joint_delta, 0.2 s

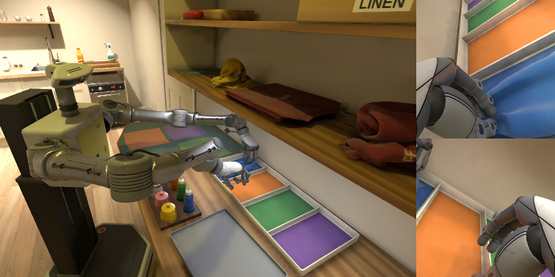R joints 94 51 -90 93 -130 43 -110, 740 -68 82, 29 10 -95, 91 28 31, 38, tips 14 23 134, 25 78 135, 7 78 136, -11 43 72. L joints 65 38 -42 65 77 -67 -18, 827 207 26, 1 0 -100, -67 74 0, 0, tips 18 -43 133, 25 -60 134, 7 -59 134, -12 -46 60. Torso joints 577. Base. Camera 620 -846 699, -1 89 -46, 100 2 2

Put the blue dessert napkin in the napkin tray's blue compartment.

R500500500500500500500499t500500500i501500500m500500499r500500500 L491507502519498498509499t501489496i499505498m500505497r500500500 B500500500
